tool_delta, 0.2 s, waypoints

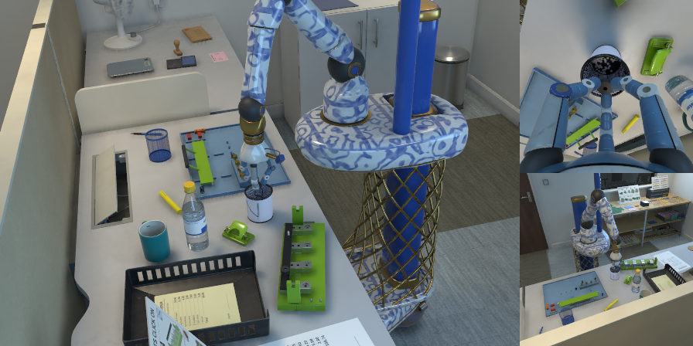R -70 982 1481, -1 100 2, -92 0 -40, 18, tips 0 -18 146, 14 8 146, -15 9 146. Base. Camera 1106, -3 54 84, 100 6 0

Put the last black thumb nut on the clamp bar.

R523498500499500455486t500510495i489492494m511491494 B500500500
